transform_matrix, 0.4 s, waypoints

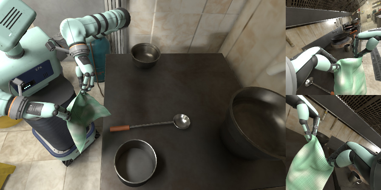R 520 -42 1122, 25 46 -85, 84 35 43, 0, tips 12 33 104, 18 38 104, 3 42 106. L 495 49 1147, 21 -47 -86, -97 -1 -23, 0, tips 13 -34 105, 20 -41 105, 4 -37 104. Camera 845 -116 1613, -33 49 -81, 77 63 7
right matrix: -0.491 0.835 0.247 0.520 0.818 0.345 0.459 -0.042 0.299 0.427 -0.853 1.122; gripper: 0.000; thumb: 0.012 0.033 0.104; index: 0.018 0.038 0.104; middle: 0.003 0.042 0.106
left matrix: -0.096 -0.973 0.210 0.495 -0.885 -0.013 -0.466 0.049 0.456 -0.231 -0.860 1.147; gripper: 0.000; thumb: 0.013 -0.034 0.105; index: 0.020 -0.041 0.105; middle: 0.004 -0.037 0.104

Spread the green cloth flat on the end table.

right matrix: -0.325 0.920 0.217 0.511 0.853 0.186 0.487 -0.032 0.408 0.344 -0.846 1.107; thumb: 0.017 0.068 0.085; index: 0.015 0.018 0.092; middle: 0.005 0.028 0.098
left matrix: -0.117 -0.947 0.300 0.496 -0.959 0.028 -0.283 0.066 0.260 -0.321 -0.911 1.180; thumb: 0.015 -0.052 0.098; index: 0.016 -0.029 0.100; middle: 0.004 -0.033 0.102
